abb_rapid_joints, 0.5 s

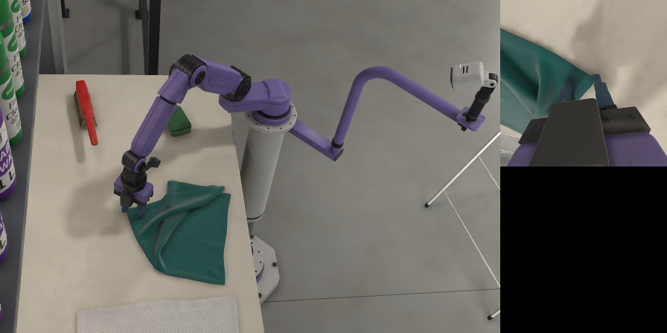R joints 38 -38 44 94 0 42 -14, 528 -82 15, 0 0 -100, 25 -97 0, 39. Camera 1342 688 1597, -57 -30 -77, -60 79 13
MoveAbsJ [38.1,-38.2,43.8,93.8,0.2,42.2,-14.4], vmax, fine, tool0;
g_MoveTo 38.8;

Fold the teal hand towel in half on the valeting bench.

MoveAbsJ [37.7,-38.3,44.0,94.1,0.0,42.1,-13.6], vmax, fine, tool0;
g_MoveTo 18.8;
